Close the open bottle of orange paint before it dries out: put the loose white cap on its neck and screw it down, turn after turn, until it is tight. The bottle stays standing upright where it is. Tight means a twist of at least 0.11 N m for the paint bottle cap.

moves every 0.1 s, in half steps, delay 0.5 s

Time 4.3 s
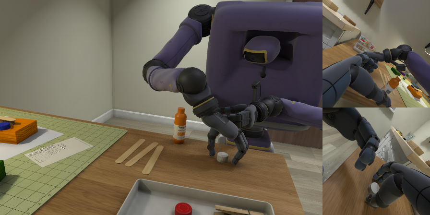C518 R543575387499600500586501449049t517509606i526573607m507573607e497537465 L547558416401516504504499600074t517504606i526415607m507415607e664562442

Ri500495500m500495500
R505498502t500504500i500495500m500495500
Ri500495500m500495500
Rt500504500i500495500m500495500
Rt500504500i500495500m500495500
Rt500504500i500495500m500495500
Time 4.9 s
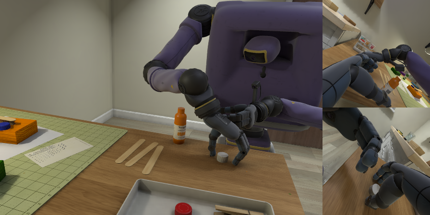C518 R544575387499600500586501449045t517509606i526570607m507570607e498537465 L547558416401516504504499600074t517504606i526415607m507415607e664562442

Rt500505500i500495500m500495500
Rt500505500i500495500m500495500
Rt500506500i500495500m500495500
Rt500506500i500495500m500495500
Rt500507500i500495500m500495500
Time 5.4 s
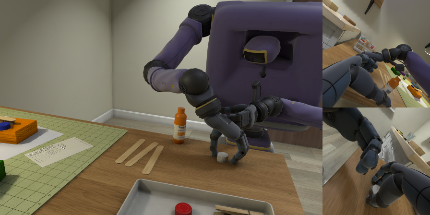C518 R545575387499600500586501449033t516513606i526562607m507562607e498537465 L547558416401516504504499600074t517504606i526415607m507415607e664562442

Rt500503499i500495500m500499500
Ri500494500
Ri500494499
R498494504500502500500 Lt500497500i500505500m500505500
R492468507497504501500i500494500
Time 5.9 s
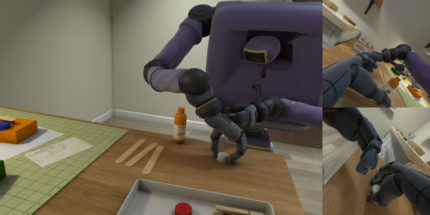C518 R545575387499600500586501449023t516516606i526555607m507555607e498537465 L547558416401516504504499600074t517504606i526415607m507415607e664562442

R484436512495508502500 L499494502t500498499i500505500m500505500
R480410515493512501500i500493499 Lt500498499i500504500m500504500
R478400519491514500500m500502499 L496498500t500497500
R469402530491516500500i500493499 L474504495t500497500i500503500
R455412541490518502500 L446508489t500487501i500509500m500505500
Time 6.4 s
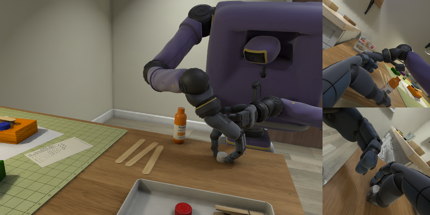C518 R544573388499600499586501448022t517516606i526554607m507554607e497537466 L547558416401516504504499600068t517502606i526418607m507418607e664562442

R442438557487520501500 L421514486499502502500t500495500i500504500m500502500e419494499
R434468565487522501500 L410518486t500501500i500498500m500498500e409488498
R433488566487522501500t500509499i500494498m500496499 L414514492i500496500m500496500e413478489
R441498559488520501500t502523494i500485493m500491496 L429508497e428472479
R455506546493514501500t503535488i500478488m500487494 L451504498e447472476
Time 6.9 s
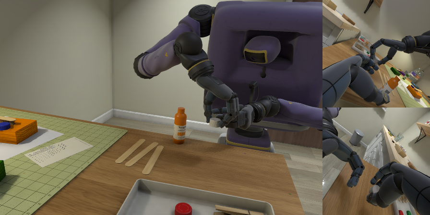C518 R536549394496600491578497437022t517516606i526553607m507553607e485530472 L541558415401516504504500600057t517496606i526424607m507424607e658562442

R474512530496508500500t503538485i500476486m500486493 L468504499e463476479
R489510515i500475486m500485493 L485502500e480486487
Rt497535485
Rt493533485
R502496501t491533485m500488494 L504496502
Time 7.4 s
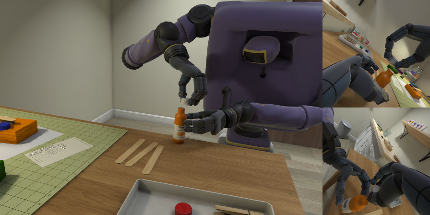C518 R519545409493598481565490425017t520519605i526551607m507551607e473526497 L520562413401515505505500600059t517497606i526422607m507422607e638557439

hold
Rt489533485
hold
hold
R504498502t487533485i500477486
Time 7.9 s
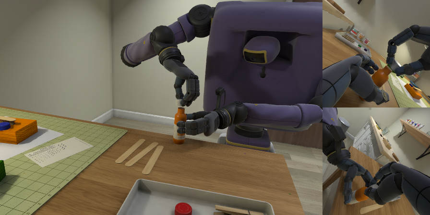C518 R517547411493598480564489424011t527523605i526549606m507549606e472526500 L518563412401515505505500600059t517497606i526422607m507422607e636555437

L504498500
hold
hold
hold
Rt487534484i500477486 L500500500t500497500i500505500m500505500
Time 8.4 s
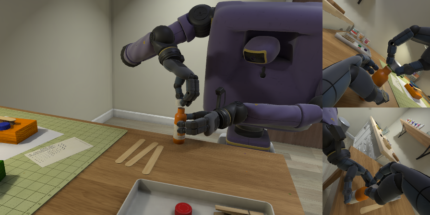C518 R517547411493598480564489424012t527522605i526549606m507550606e472526500 L518563412401515505505500600059t517497606i526422607m507422607e636555437

L499502497e493492490
L499500497i500505500m500505500e494490489
Rt488535484 Lt500497500i500505500m500505500
Li500505500m500505500
Lt500497500i500505500m500505500
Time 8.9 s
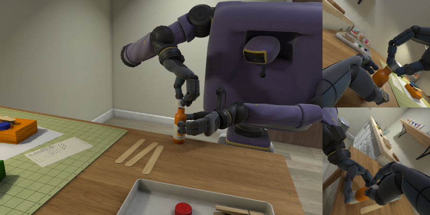C518 R517547411493598480564489424012t526522605i526550606m507550606e472526500 L518563412401515505505500600059t517497606i526422607m507422607e636555437

Rt509524489i500481489m500490497 Lt500497500i500505500m500505500
Lt500497500i500505500m500505500
Rt505496505i500501503m500501503 Lt500497500i500505500m500505500
Rt501496504 Lt500497500i500505500m500505500
Rt500498503 Lt500496500i500506500m500506500
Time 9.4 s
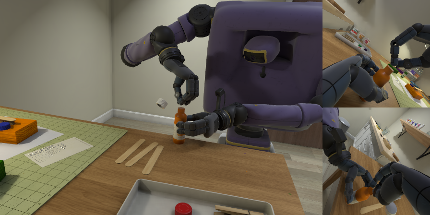C518 R517547411493598480564489424000t511535601i526543603m507543603e473526500 L518564412401515505505500600046t517493606i526431607m507431607e635554436

Rt500502501i500501500m500501500 Lt500496500i500505500m500505500
Rt502512495i500491495m500495497 Lt500495500i500506500m500506500
Rt503524488i500483489m500490495 Lt500499500i500506500m500500499
Rt505531481i500478485m500487493 Lt500492499i500505498m500503499
Rt505529482i500479485 Lt501478495i500513494m500507497
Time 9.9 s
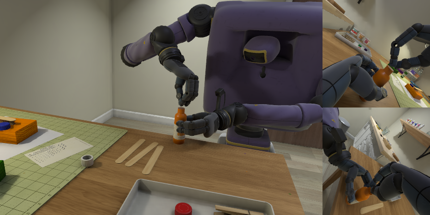C518 R517547411493598480564489424000t517534605i526543607m507543607e473526500 L518564412401515505505500600035t517489606i526438607m507438607e635554436

R498496499500502500500t505527483i500481486m500490494 Lt503465489i500521490m500512495
R478482490500510496500t503514492i500492493m500500498 Lt503462486i500523488m500513495
R457470479502520490500t500488502i500515501m500515502 Lt503462486i500525488m500515495
R448478474502526486500t500469503i500526502m500531502
R450492475502528486500t500467503i500528501m500528501
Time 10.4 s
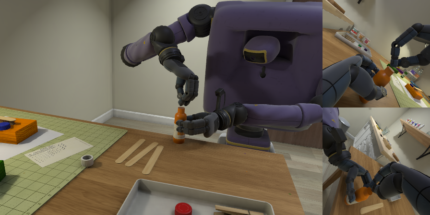C518 R517547411493598480564489424000t517539603i526541605m507541605e473526500 L518564412401515505505500600029t517487606i526442607m507442607e635554436

R453502479503528484500i500520500 Li500525487m500515494
R453508477503530484500i500509499m500509499
R454514475503532484500
R452516474503532484500
R450516475503532484500
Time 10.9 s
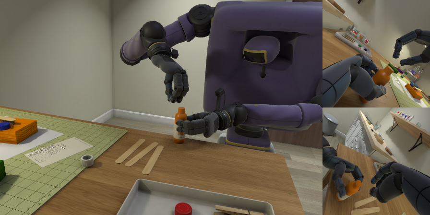C518 R508544407498598482551485415022t517523606i526561607m507561607e472524500 L518564412401515505505500600026t518485606i526443607m507443607e635554436

R449516473503532484500
R451518472503532484500
R451520472503532484500
R448520474503532484500
R445516475503532484500
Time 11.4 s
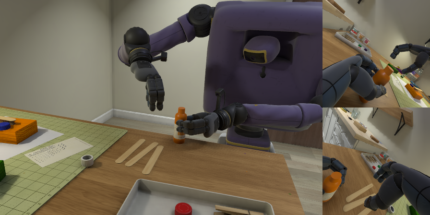C518 R495547400509598484522483404053t517506606i526574606m507574606e473526500 L518564412401515505505500600026t518485606i526443607m507443607e635554436

R447516476503532484500
R449518477503532484500
R452518476503532484500
R452518476503532484500
R451520473503532484500
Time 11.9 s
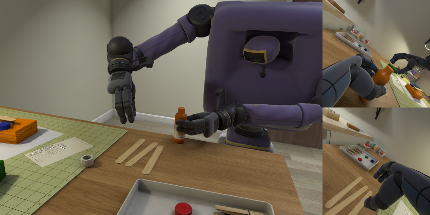C518 R481553392520596483490485402053t517506606i526574606m507574606e475529497 L518564412401515505505500600026t518485606i526443607m507443607e635554436

R451520473503532484500
R451516473503532484500
R453512477502530486500
R472504485501518492500
hold
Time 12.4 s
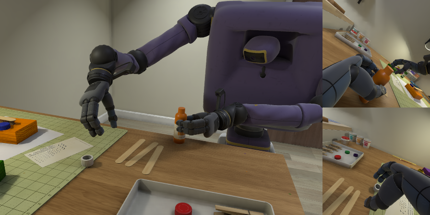C518 R466560385531592478457493410053t517506606i526574606m507574606e479531488 L518564412401515505505500600026t518485606i526443607m507443607e635554436

hold
hold
hold
hold
hold
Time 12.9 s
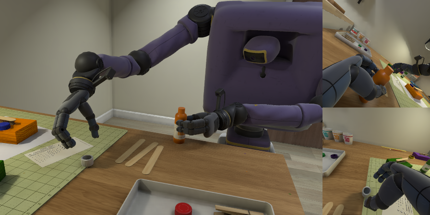C518 R456563379536589473440500420053t517506606i526574606m507574606e481530481 L518564412401515505505500600026t518485606i526443607m507443607e635554436

R501496503
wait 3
R506514496t500504500i500497500m500499500
R509532491t501515499i500490499m500494500
R509538489t500506500i500495500m500497500
R509530489t501517497i500487498m500493499
R508524493t499494500i500502500m500502500
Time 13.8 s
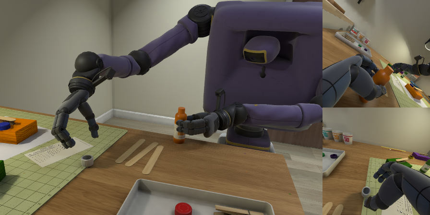C518 R456563380536590473440500420053t517506606i526574606m507574606e481530481 L518564412401515505505500600026t518485606i526443607m507443607e635554436

R507518494
R503510497
R503500499t500495500
hold
Rm500502500
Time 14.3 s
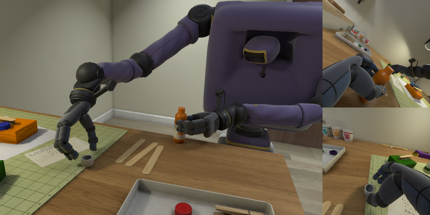C518 R457571377536590473440500420031t518519605i526566606m507566606e484533477 L518564412401515505505500600026t518485606i526443607m507443607e635554436

hold
hold
R509498500
R514498498m500502501
R512500497
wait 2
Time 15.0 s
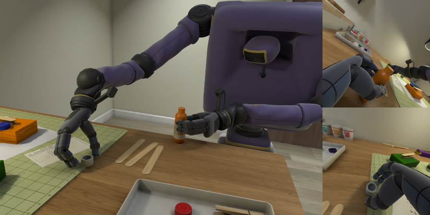C518 R458573376536590473440500420047t517509605i526571606m507571606e485533476 L518564412401515505505500600026t518485606i526443607m507443607e635554436

Rt500505500i500495500m500496500 Lt502463486
Rm500495500
Rt500505500i500495500m500495500
Rt500504500i500495500m500495500
Rt500504500i500495500m500495500
Ri500495500m500495500
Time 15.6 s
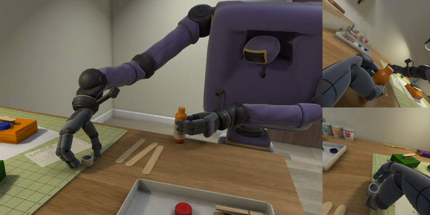C518 R459573375535590473440500420047t517509605i526572606m507572606e485533476 L518564412401515505505500600026t517485606i526443607m507443607e635554436

Rt500503500i500495500m500495500
Rt500504500i500495500m500495500
Ri500495500m500495500
Rt500504500i500495500m500495500
Rt500504500i500495500m500495500
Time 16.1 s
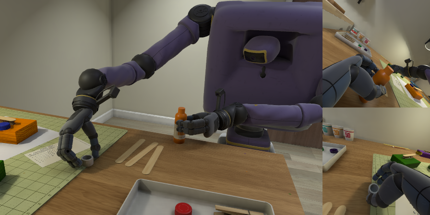C518 R459573375535590473440499420035t517515606i526566607m507566607e485533476 L518564412401515505505500600026t517485606i526443607m507443607e635554436

Rt500504500i500495500m500495500
Rt500499500i500494500m500499500
Rt500503499i500498499m500499499
Rt500507498i500496498m500498499
Rt501512497i500494497m500497498
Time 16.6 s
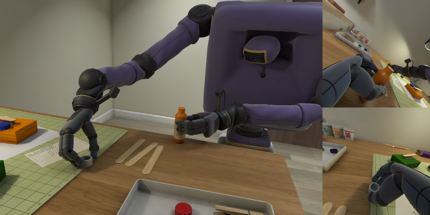C518 R459573375535590473440499420025t517520606i526560607m507560607e485533476 L518564412401515505505500600026t517485606i526443607m507443607e635554436

Rt500510498i500493498
R504496506504500502500m500496499
R504478520510498513500
R503460532517498525500t500507498i500494498m500497499e473484525
R502462529519496531500t500506499i500495499
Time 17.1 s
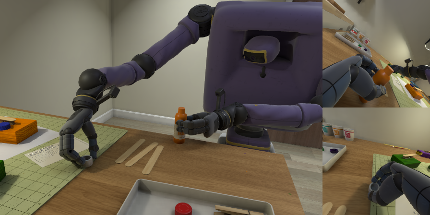C518 R459573375535590473440500420020t517522605i526558606m507558606e485533476 L518564412401515505505500600026t517485606i526443607m507443607e635554436

R505480524519496531500t501508498
R505492524521496531500t500507499
R502496529521496531500i500496499m500498500
R501498533521496531500t500506499
R502500534521496531500
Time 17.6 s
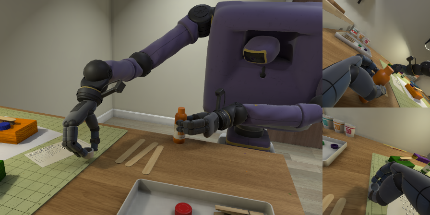C518 R459568380522596483441499419020t517522605i526558606m507558606e481531480 L518564412401515505505500600026t517485606i526443607m507443607e636554436

R503498532521496531500
R503496532521496531500
R502496529521496531500
R504496530521496531500
R504498530521496531500
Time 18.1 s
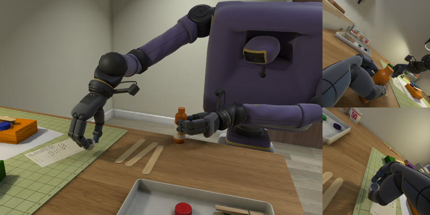C518 R458568388496600501444498417021t517522606i526558607m507558607e479530482 L518564412401515505505500600026t517485606i526443607m507443607e635554436

R505498533521496531500
R505500533521496531500
R504500530521496531500
R501504531521496531500
R501506533521496531500
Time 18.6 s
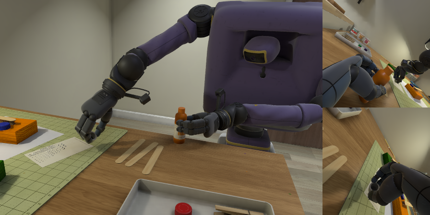C518 R458568396467592519448498415021t517522606i526558607m507558607e478529484 L518564412401515505505500600026t517485606i526443607m507443607e635554436

R503512537521496531500
R504514535518496528500
R504510521512498518500
R503500508
hold
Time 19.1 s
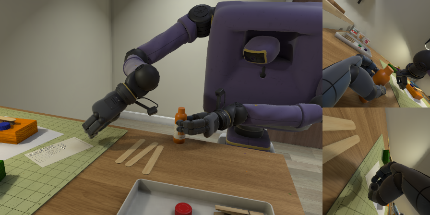C518 R457569406439571534452501412021t517522606i526558607m507558607e478530485 L518564412401515505505500600026t517485606i526443607m507443607e635554436

hold
hold
R502502501
R502506501
R504508502
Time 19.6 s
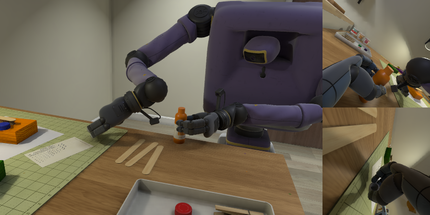C518 R457571410429559539453502412021t517522606i526558607m507558607e479531486 L518564412401515505505500600026t517485606i526443607m507443607e635554436

R504504502e501496494
R502502501
hold
hold
hold
Rt500502500i500499500m500499500
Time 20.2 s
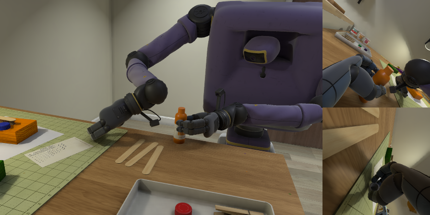C518 R457572411429559539453502412020t517522606i526558607m507558607e479531486 L518564412401515505505500600026t517485606i526443607m507443607e635554436

Rt500499500i500501500m500501500
Rt500497500i500504500m500504500
Rt500495500i500506500m500506500
Rt500487500i500516500m500516500
Rt500489500i500517500m500513500
Rt500493499i500515499m500508500
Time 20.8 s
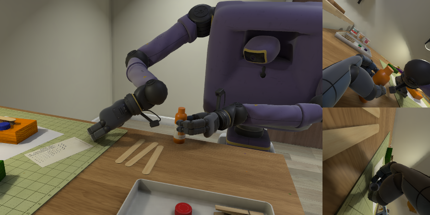C518 R457572410429559539453502412021t517521606i526558607m507558607e479531486 L518564412401515505505500600026t517485606i526443607m507443607e635554436

Ri500510499
hold
Ri500506500
Rt500500501i500505500
Ri500504500
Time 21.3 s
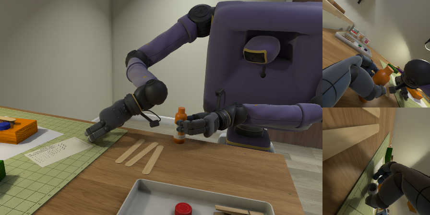C518 R457573410429559539453502412048t517509606i526572606m507572606e479531486 L518564412401515505505500600026t517485606i526443607m507443607e635554436

hold
Ri500503500
R502496501499500497500
R501494503493500486500i500502501
R498494504486498472500
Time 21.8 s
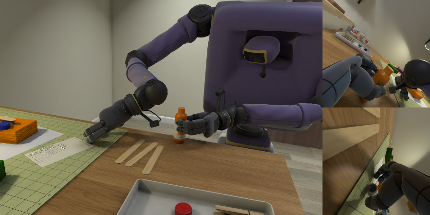C518 R457573410429559539453502412051t517508605i526574606m507574606e479531486 L518564412401515505505500600026t517485606i526443607m507443607e635554436

R496492505482498466500i500500501
R496492505482500466500
R496490505482502466500i500499500
R496490505482500466500i500499500
R496492505482500466500i500499500
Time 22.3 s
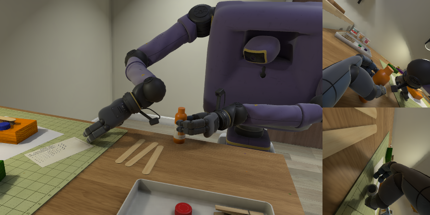C518 R457572410434565537453502412050t517509606i526574606m507574606e478531487 L518564412401515505505500600026t517485606i526443607m507443607e635554436

R496492505482500466500
R495492506482500466500
R493494506481500465500
R494496504481500465500
R496496505482500466500
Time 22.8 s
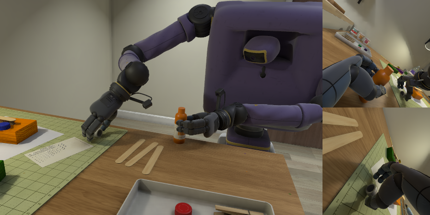C518 R456572411462590522454503411048t517508606i526572607m507572607e473526497 L518564412401515505505500600026t517485606i526443607m507443607e635554436

R496496505482500466500
R496498505482500466500
R496496505482500466500
R498496505482500466500e496492514
R498498505482500468500
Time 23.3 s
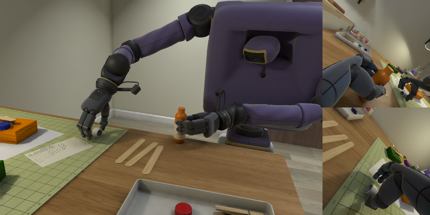C518 R455572411493600506455502411048t517508606i526572607m507572607e470522506 L518564412401515505505500600026t517485606i526443607m507443607e635554436

R496500505482500468500
R496500505482500466500
R498498505481500465500
R497500507481500465500
R497502507482500466500
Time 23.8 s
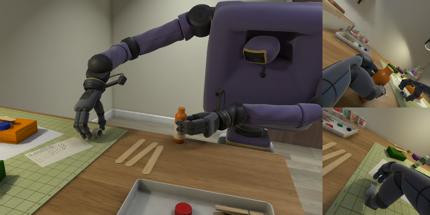C518 R455572412524597490456502410048t517508606i526572607m507572607e469520511 L518564412401515505505500600026t517485606i526443607m507443607e635554436

R498502504482500466500
R498502504482500466500
R498500504482500466500
R500500504483500468500
R501500503489500480500
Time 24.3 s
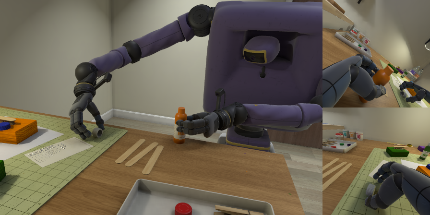C518 R454572412550583476456500410048t517508606i526572607m507572607e471524512 L518564412401515505505500600026t517485606i526443607m507443607e636554436

hold
hold
R504496502500500500500
hold
hold
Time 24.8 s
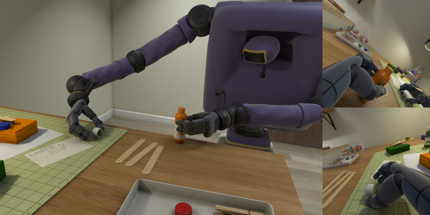C518 R453573413573559465456500410048t517508606i526572607m507572607e476533506 L518564412401515505505500600026t517485606i526443607m507443607e636554436

R509498504t500503500i500495500m500495500
R515498507
Rt500503500i500495500m500495500
Rt500504500i500495500m500495500
Ri500495500m500495500
Rt500504500i500495500m500495500
Rt500504500i500495500m500495500
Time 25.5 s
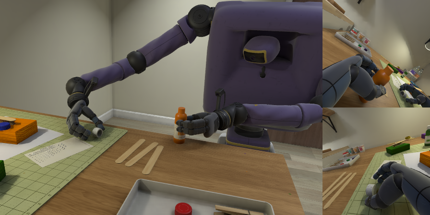C518 R454573413573558464456500410047t517509606i526571607m507571607e477534507 L518564412401515505505500600026t517485606i526443607m507443607e636554436

Rt500505500i500495500m500495500
Rt500505500i500495500m500495500
Rt500506500i500495500m500495500
Rt500506500i500494500m500494500
Rt500501500i500494500m500499500
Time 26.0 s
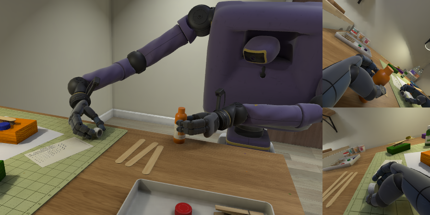C518 R455573413573558464456500410034t517514606i526564607m507564607e477534508 L518564412401515505505500600026t517485606i526443607m507443607e635554436

Ri500494499
Ri500493499
hold
hold
hold
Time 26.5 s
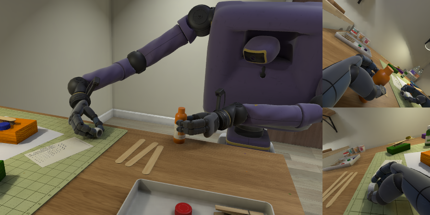C518 R455573413573558464456500410022t517520606i526557607m507557607e477534508 L518564412401515505505500600026t517485606i526443607m507443607e635554436

R504496502501500503500i500493499
R504488502504496515500
R504480500507492527500t500507499i500496499m500497499
R505478498509492535500t500512498i500494498m500497499
R508482497510492535500t500510498i500495498
R510486498510492535500t500508498
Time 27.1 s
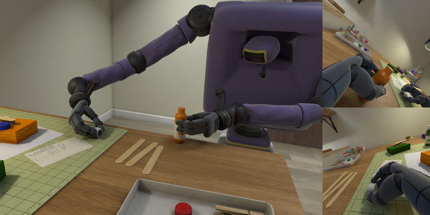C518 R455573413573558464456500410023t517518606i526556607m507556607e477534508 L518564412401515505505500600026t517485606i526443607m507443607e635554436

R510488498508490536500t499509498
R511490500508490536500t499510498i500494498m500496499
R511492500510492535500
R512494499510492535500
R512496499509490535500
